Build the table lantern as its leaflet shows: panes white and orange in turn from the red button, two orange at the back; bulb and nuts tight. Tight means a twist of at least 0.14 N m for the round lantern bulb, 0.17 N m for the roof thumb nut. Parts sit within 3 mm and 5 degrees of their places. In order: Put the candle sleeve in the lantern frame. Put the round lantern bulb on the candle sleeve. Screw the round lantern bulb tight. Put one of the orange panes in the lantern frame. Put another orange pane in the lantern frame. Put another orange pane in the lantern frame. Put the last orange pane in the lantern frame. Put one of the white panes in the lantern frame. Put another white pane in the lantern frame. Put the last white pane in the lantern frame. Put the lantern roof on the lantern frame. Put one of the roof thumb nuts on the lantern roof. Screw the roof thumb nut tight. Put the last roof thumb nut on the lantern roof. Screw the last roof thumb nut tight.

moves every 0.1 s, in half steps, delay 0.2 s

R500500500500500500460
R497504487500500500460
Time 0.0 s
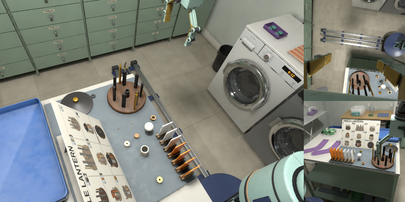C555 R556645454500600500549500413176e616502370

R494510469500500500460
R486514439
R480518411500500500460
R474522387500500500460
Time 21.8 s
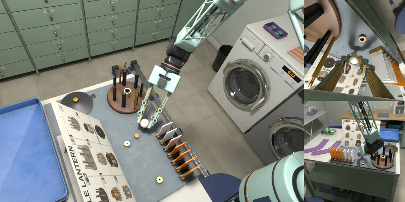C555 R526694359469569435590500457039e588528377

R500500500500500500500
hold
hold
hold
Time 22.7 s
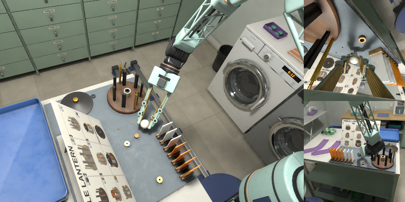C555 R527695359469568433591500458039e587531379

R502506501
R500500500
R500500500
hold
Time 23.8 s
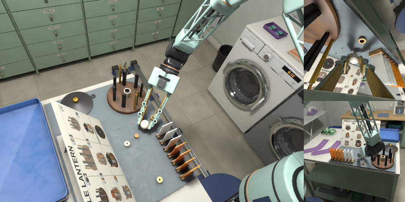C555 R527696359469568433591500458039e587531379

hold
hold
R502498504
R506486515
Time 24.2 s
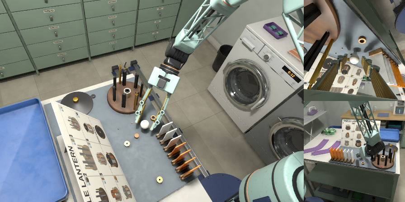C555 R527696359469568433591500458062e587531379

R509474523503500500500
R509470520516500493500
R504472508530500486500
R499472494538498482500
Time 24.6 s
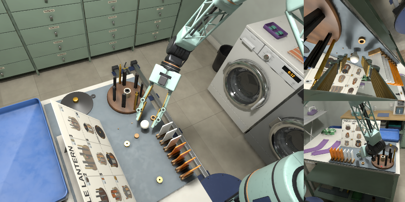C555 R528693362469569434591501458062e590529380

R497478487542500478500
R494484482545500477500
R494486482545498477500
R493486484543498479500
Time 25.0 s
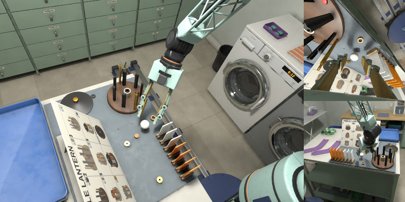C555 R528688362478585453590500457062e591513363

R490488484539498481500
R491488485535500482500
R492490488534500484500
R493492489527500489500
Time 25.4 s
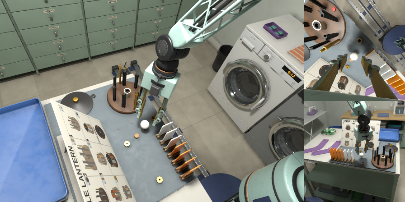C555 R527685359491598480591500458062e588503341

R495496493518500491500
R498500499509498495500
hold
R501500498501500498500
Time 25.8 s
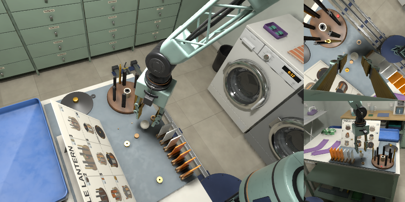C555 R526683357499600498591500458062e585500330

hold
hold
hold
R498518499
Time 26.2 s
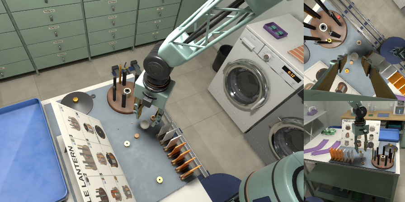C555 R526683357500600500591500458062e584500328

R498536496
R498548496
R500548497
R501538498
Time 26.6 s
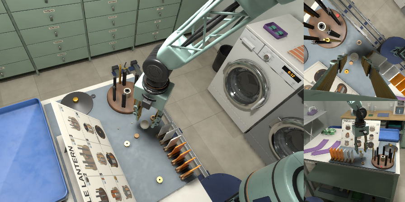C555 R525687356500600500591500458062e582502329

R501524498
R500510500
hold
hold
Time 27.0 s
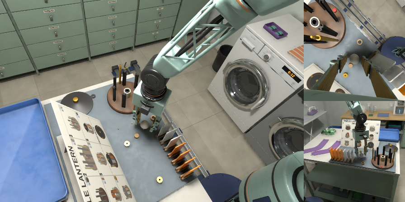C555 R526696356501600500591499458062e577507331

R501498498500500500474
hold
hold
hold
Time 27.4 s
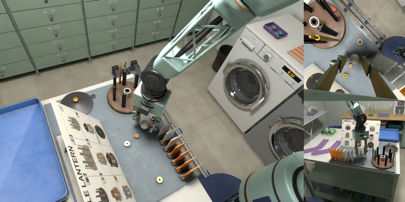C555 R525696356500600500591500458062e576508332

hold
hold
hold
R500500500500500500496
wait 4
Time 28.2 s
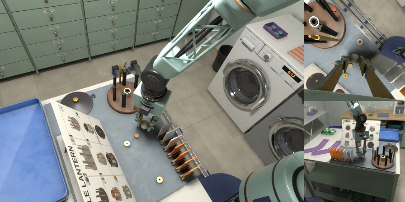C555 R525696356500600500591500458039e576508332

R500482500
R501456498
R501420498
R497394503500498500500
R493378512498490499500
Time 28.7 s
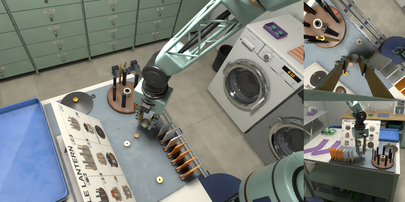C555 R526689356500600500591500458039e579505330

R485380524498480499500
R473394545498464496500
R463414563500448497500
R458444579500438497500
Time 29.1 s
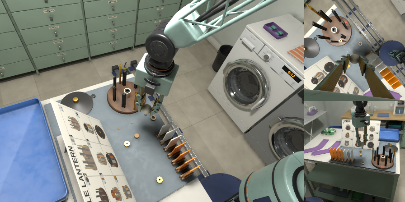C555 R523663359499600500595501469039e594492324

R457468589500436500500
R456490591502436501500
R457504589503434503500
R457528586503434503500
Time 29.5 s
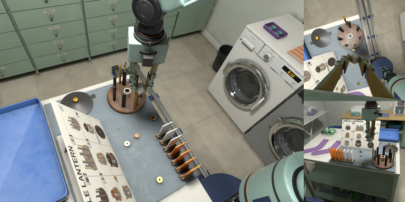C555 R514652377501600498599499515039e595493330

R459552581503436503500
R466582566503448503500
R478598549505462504500
R487594528505478504500
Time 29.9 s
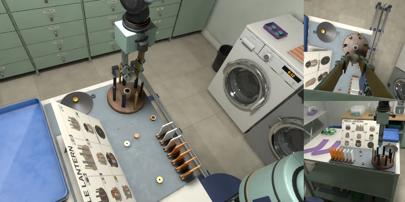C555 R506659394502600498580500560039e587504342

R494572511
R497546503505498504500
R500526500
R501510498
